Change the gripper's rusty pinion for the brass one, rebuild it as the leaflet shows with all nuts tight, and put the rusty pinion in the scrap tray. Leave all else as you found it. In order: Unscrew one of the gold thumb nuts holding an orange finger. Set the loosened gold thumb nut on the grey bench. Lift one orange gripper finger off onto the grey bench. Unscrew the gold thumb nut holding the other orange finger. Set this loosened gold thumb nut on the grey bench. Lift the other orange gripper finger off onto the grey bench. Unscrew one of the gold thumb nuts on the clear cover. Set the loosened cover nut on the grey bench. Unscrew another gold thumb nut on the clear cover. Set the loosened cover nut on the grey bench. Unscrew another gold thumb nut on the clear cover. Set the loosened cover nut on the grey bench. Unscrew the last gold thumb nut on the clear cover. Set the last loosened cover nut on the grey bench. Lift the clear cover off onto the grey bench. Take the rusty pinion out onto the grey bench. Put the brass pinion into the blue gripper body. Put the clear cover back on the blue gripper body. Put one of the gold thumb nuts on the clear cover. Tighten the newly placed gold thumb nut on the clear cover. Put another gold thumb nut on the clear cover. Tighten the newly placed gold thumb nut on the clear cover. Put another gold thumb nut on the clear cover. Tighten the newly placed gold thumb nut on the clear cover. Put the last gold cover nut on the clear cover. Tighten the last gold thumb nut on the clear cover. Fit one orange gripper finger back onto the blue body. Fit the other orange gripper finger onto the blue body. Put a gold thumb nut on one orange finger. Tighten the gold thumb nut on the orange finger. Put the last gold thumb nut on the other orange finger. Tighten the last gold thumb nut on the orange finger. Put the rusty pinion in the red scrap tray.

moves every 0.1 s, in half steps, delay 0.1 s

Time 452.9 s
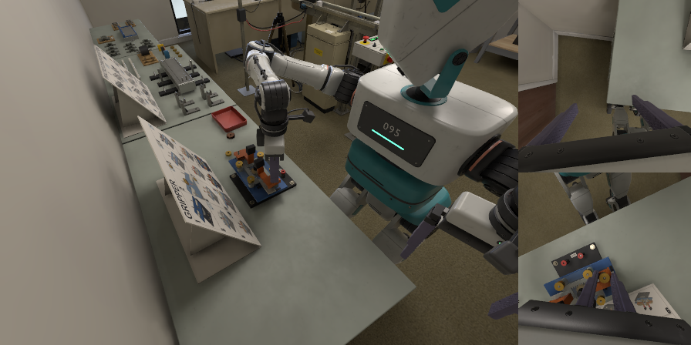C547 R504641373500600500517500402029e495583447 L575617287500600500430500571128e641577265

R500502500500386500500e496514500
R500500500500386500500
R500498500500394500500
R500500500500434500500
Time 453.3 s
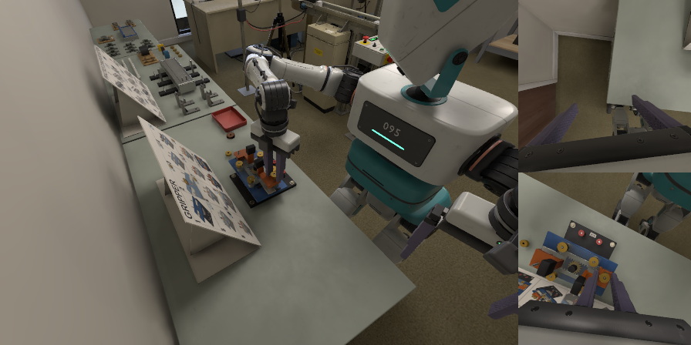C547 R504641373500600500586500449029e494587446 L575617287500600500430500571128e641577265

R500500500500476500500
R500500500
hold
R500502500500502500471
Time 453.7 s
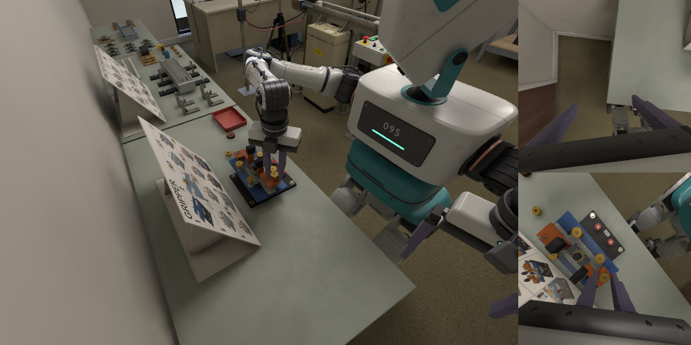C547 R504641373500600500594500467029e494588446 L575617287500600500430500571128e641577265

hold
hold
hold
R500500500500508500500
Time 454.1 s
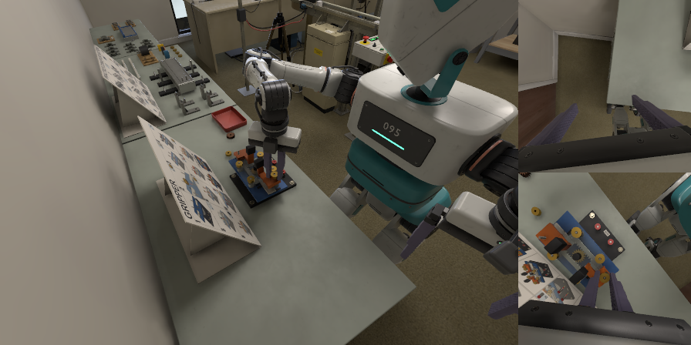C547 R504641373500600500594500466023e494588446 L575617287500600500430500571128e641577265

R500500500500546500500e504486504
R500500500500586500500
R500500500500604500500
R500500500500606500500e504486504
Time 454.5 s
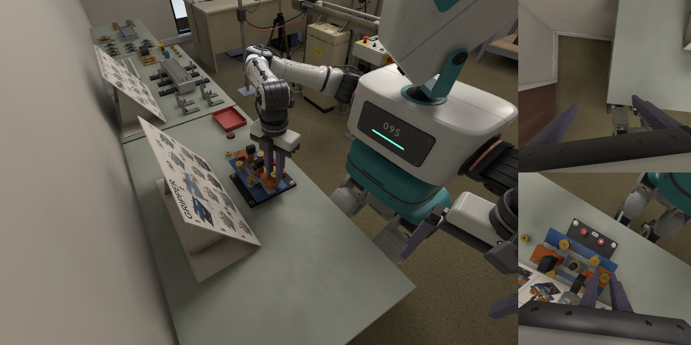C547 R504641373500600500563500423023e494585447 L575617287500600500430500571128e641577265

R500500500500608500500
R500500500500608500500e506482504
R500500500500608500500
R500500500500608500500
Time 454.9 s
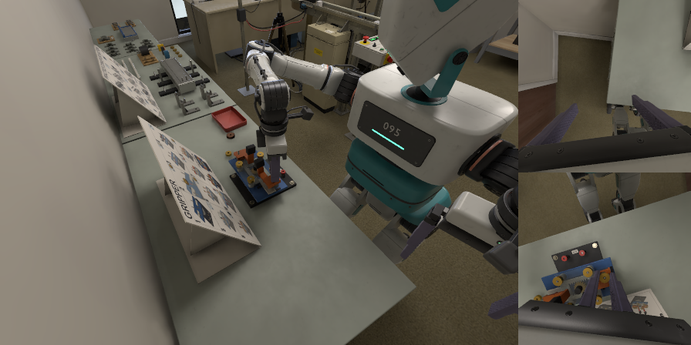C547 R504641373500600500487500401023e496582447 L575617287500600500430500571128e641577265

R500500500500608500500e508480502
R500500500500608500500
R500500500500608500500
R500500500500608500500e508480500
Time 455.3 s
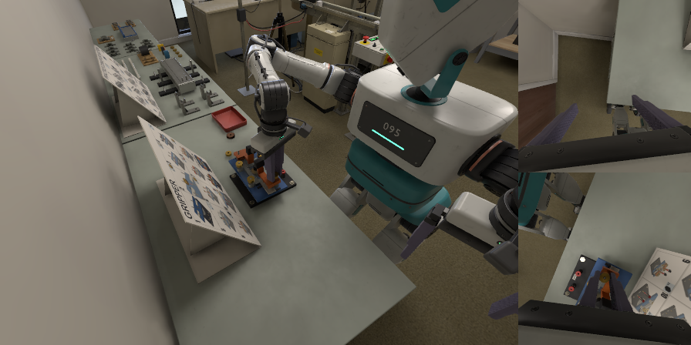C547 R504641373500600500413500450023e497578448 L575617287500600500430500571128e641577265

R500500500500608500500
R500500500500608500500
R500500500500608500500e510478498
R500500500502608500500
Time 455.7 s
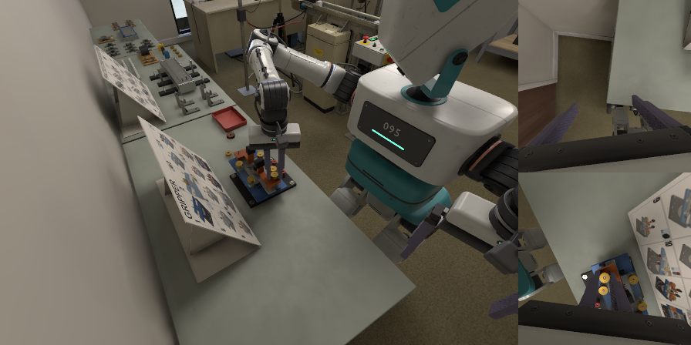C547 R504641373500600500402500520023e499574448 L575617287500600500430500571128e641577265

R500500500500608500500
R500500500500608500500e512476500
R500500500500608500500
R500500500500608500500
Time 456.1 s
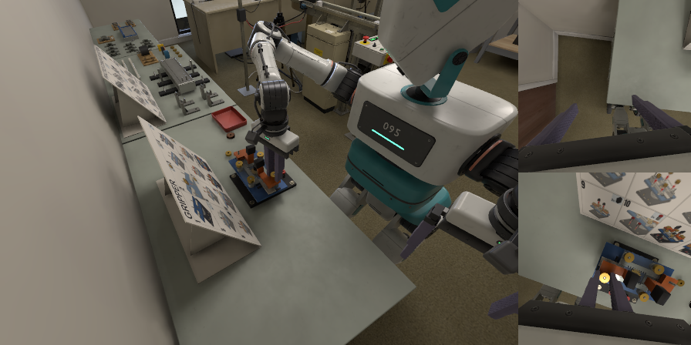C547 R504641373500600500457500590023e501569448 L575617287500600500430500571128e641577265

R500500500500608500500e514476498
R500500500500608500500
R500500500500608500500
R500500500500608500500e516474496
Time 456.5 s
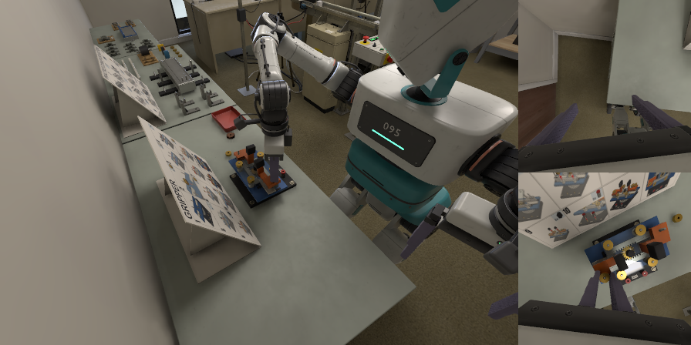C547 R504641373500600500526500596023e504564448 L575617287500600500430500571128e641577265

R500500500500606500500
R500500500500600500510
R500500500500562500506e514482496
R500500500500522500500
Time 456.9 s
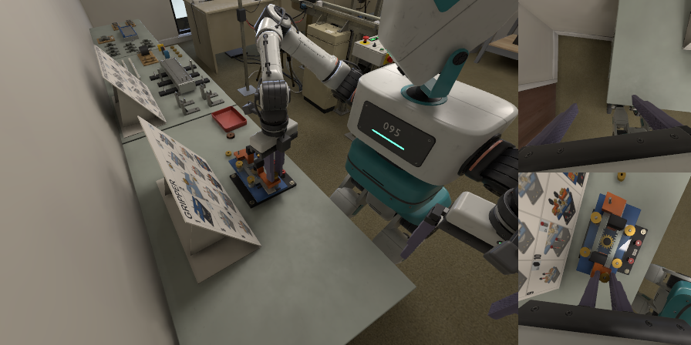C547 R504641373500600500581500558023e507559447 L575617287500600500430500571128e641577265

hold
hold
hold
R500500500500492500500
R500500500500450500500
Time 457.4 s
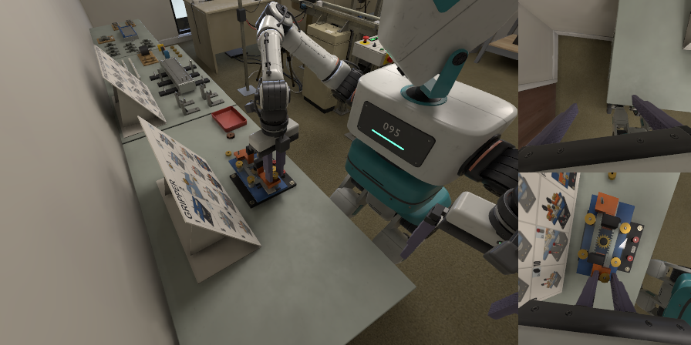C547 R504641373500600500580500560029e508559447 L575617287500600500430500571128e641577265

R500500500500406500500
R500500500500388500500e482526504
R500500502500384500500
R500500500500382500500e484524502
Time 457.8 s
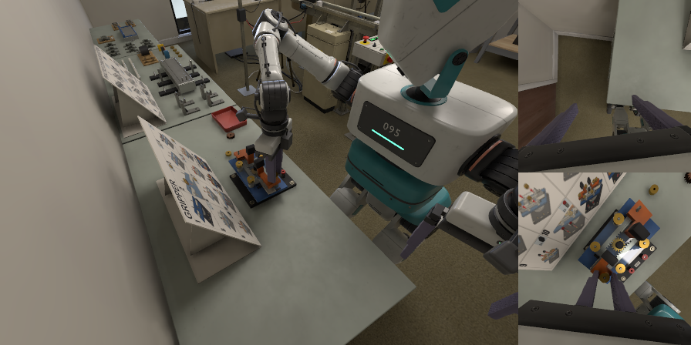C547 R504641373500600500526500597029e504565448 L575617287500600500430500571128e641577265

R498500500500382500500
R500500500502384500500
R500500500500384500500e488522498
R500500500500382500500
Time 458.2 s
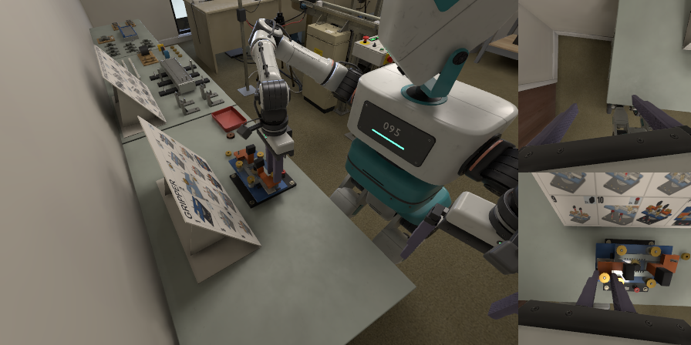C547 R505641373500600500441500581029e500570448 L575617287500600500430500571128e641577265

R500500502500382500500
R500502500500384500500e492518498
R500502498500384500500
R500500498500384500500
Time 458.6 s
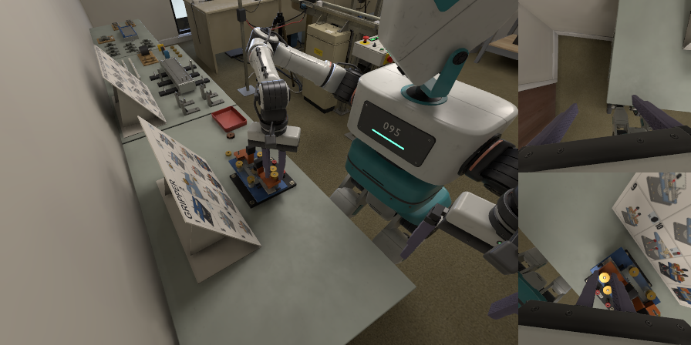C547 R504641373500600500400500505029e498575448 L575617287500600500430500571128e641577265

R498500500500384500500e492518498
R500500502500382500500
R500500500500382502500
R500500500500384500500e494516498
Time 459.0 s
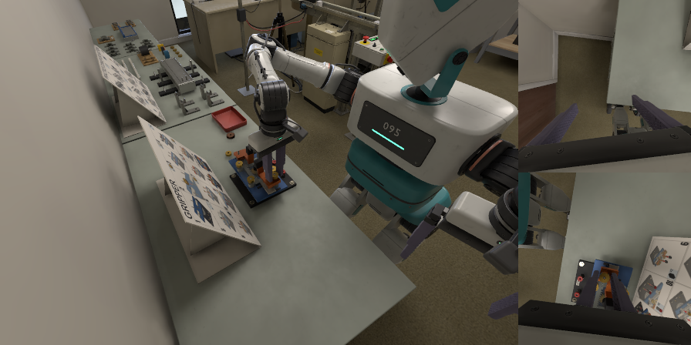C547 R504641373500600500433500426029e496580447 L575617287500600500430500571128e641577265

R500500500500384500500
R500500500500384500500e494516500
R500502500500384500500
R500500500500382500500e496514498
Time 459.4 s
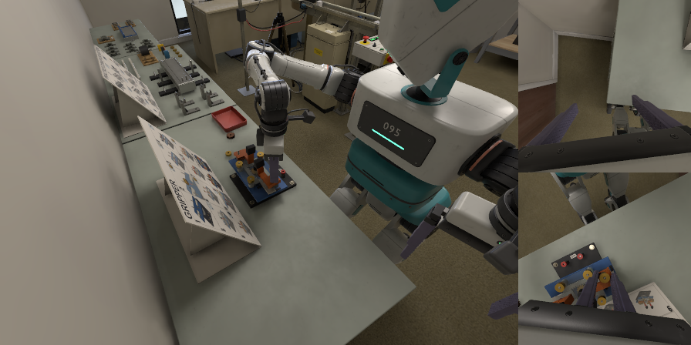C547 R504641373500600500515500401029e495584447 L575617287500600500430500571128e641577265

R500500500500382500500
R500500500500384500500
R500500500500392500500e496514498
R500500500500432500500
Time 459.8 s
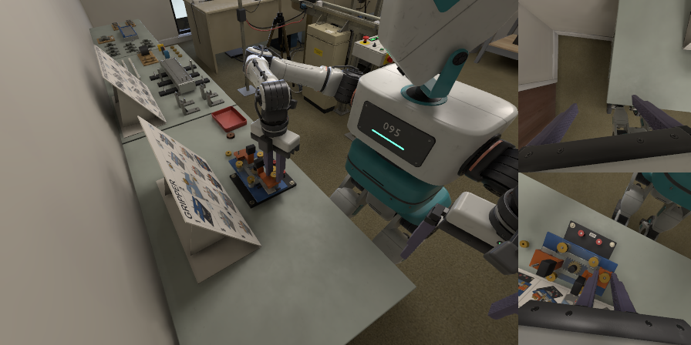C547 R504641373500600500586500448029e494587446 L575617287500600500430500571128e641577265

R500500500500476500500
hold
hold
R500500500500500500471
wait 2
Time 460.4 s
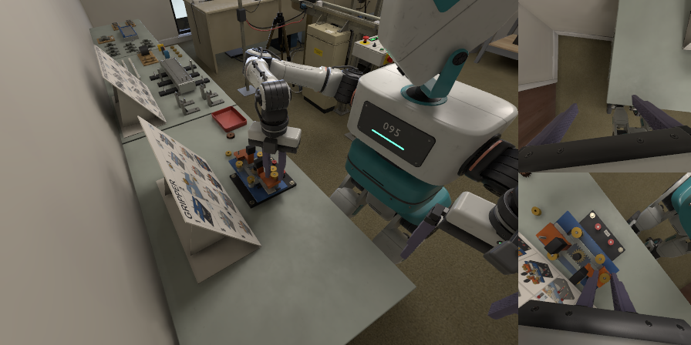C547 R504641373500600500594500467029e494587446 L575617287500600500430500571128e641577265

hold
hold
hold
R500500500500508500500
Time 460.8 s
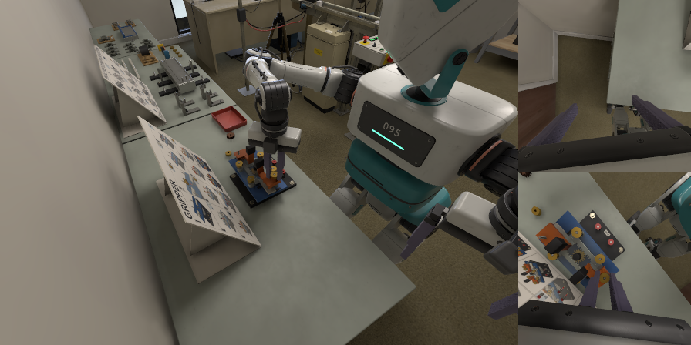C547 R504641373500600500594500467022e494587446 L575617287500600500430500571128e641577265

R500500500500546500500
R500500500500586500500e504486504
R500500500500604500500
R500500500500608500500
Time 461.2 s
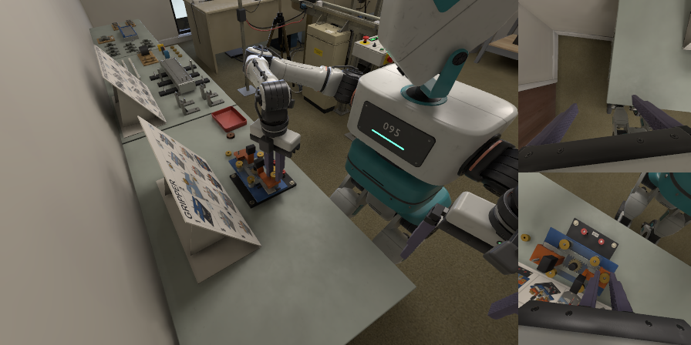C547 R504641373500600500564500423022e494585447 L575617287500600500430500571128e641577265

R500500500500608500500e506480504
R500500500500608500500
R500500500500608500500
R500500500500608500500e506484504
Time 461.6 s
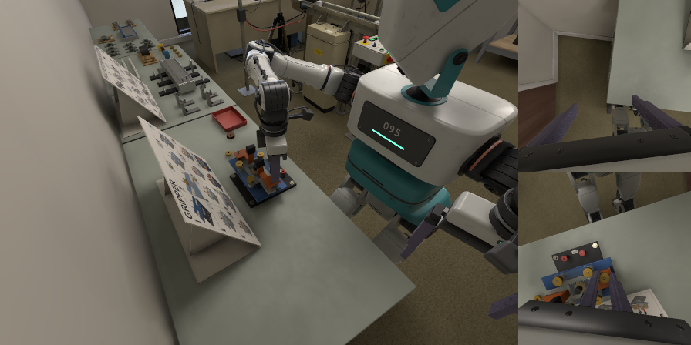C547 R504641373500600500487500401022e495582447 L575617287500600500430500571128e641577265

R500500500500608500500
R500500500500608500500
R500500500500608500500e508480502
R500500500500608500500
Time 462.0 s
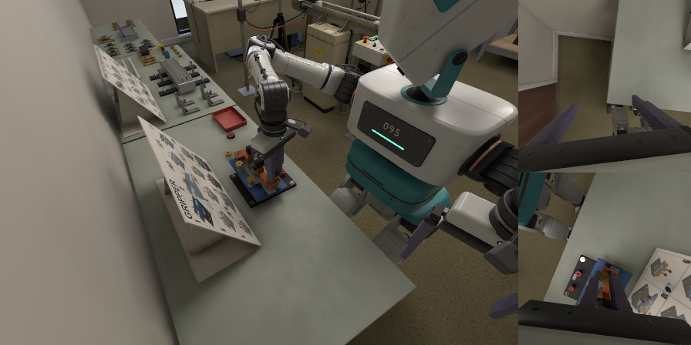C547 R504641373500600500419500442022e497578448 L575617287500600500430500571128e641577265

R500500500500608502500
R500500500500608500500e508480500
R500500500500608500500
R500500500500608500500
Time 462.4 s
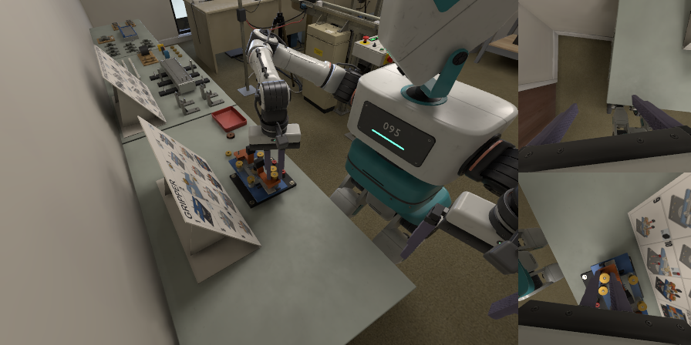C547 R504641373500600500402500520022e499574448 L575617287500600500430500571128e641577265

R500500500500608500500e510478500
R500500500500608500500
R500500500500608500500e512476498
R500500500500606500500
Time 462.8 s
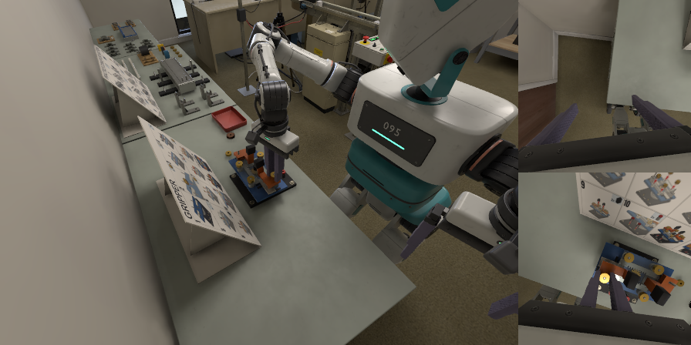C547 R504641373500600500447500585021e501569448 L575617287500600500430500571128e641577265

R500500500500608500500e514476498
R502500500500608500500
R502500500500608500500
R500500500500608500500e516474496
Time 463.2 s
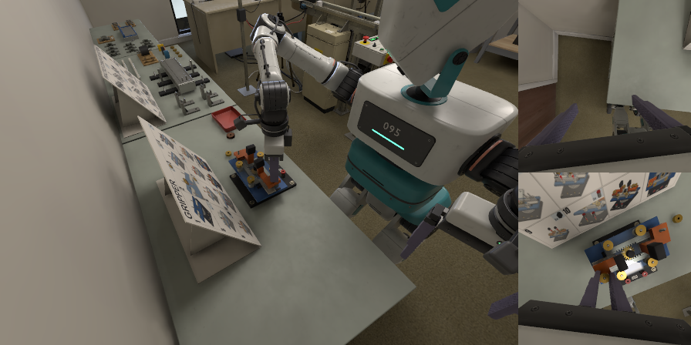C547 R504641373500600500526500597021e504565448 L575617287500600500430500571128e641577265

R500500500500608500500
R500500500500600500510e518474494
R500500500500562500507
R500500500500522500500
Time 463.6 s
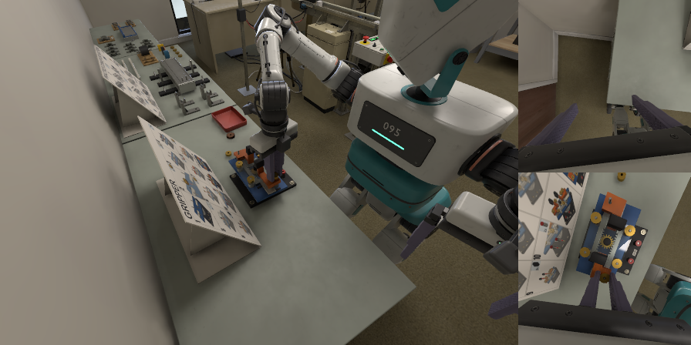C547 R504641373500600500581500559021e507560447 L575617287500600500430500571128e641577265

hold
R500500500500490500500
R500500500500450500500
R500500500500406500500e486522504
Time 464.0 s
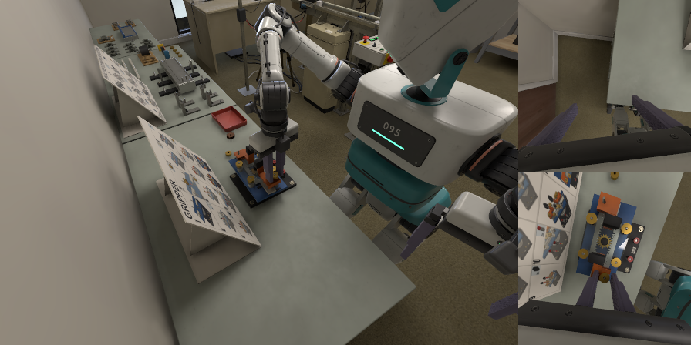C547 R504641373500600500571500570028e506561447 L575617287500600500430500571128e641577265

R500500500500388500500
R500500500500384500500
R500500500500382500500e484524502
R500500500500384500500
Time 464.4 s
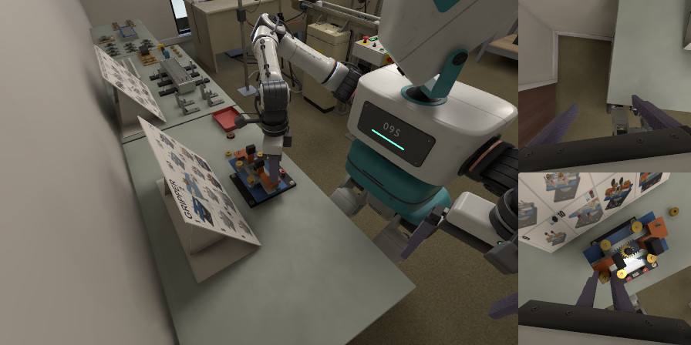C547 R504641373500600500492500600028e502567448 L575617287500600500430500571128e641577265

R500500500500384500500
R500502500502382500500e488522500
R498500500500382500500
R500500500500384500500
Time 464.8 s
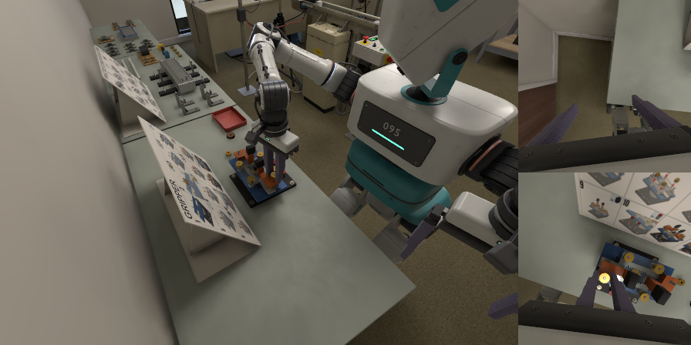C547 R504641373500600500418500557028e499572448 L575617287500600500430500571128e641577265

R500500500500384500500e492518498
R500500500500384500500
R500500500500384500500
R500500500500382500500e492518498
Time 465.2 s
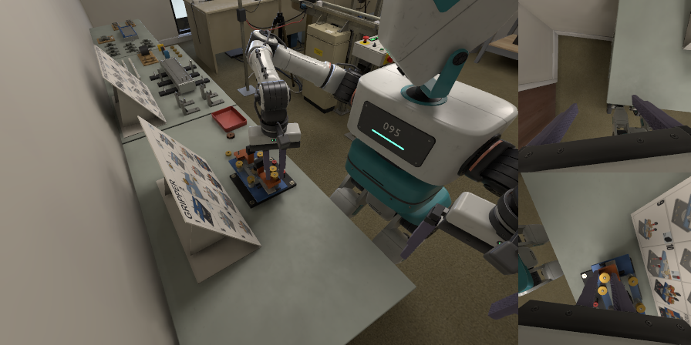C547 R504641373500600500404500473028e497577448 L575617287500600500430500571128e641577265

R500500500500382500500
R500500500500384502500e494516498
R500500500500384500500
R500500500500382500500e494516498
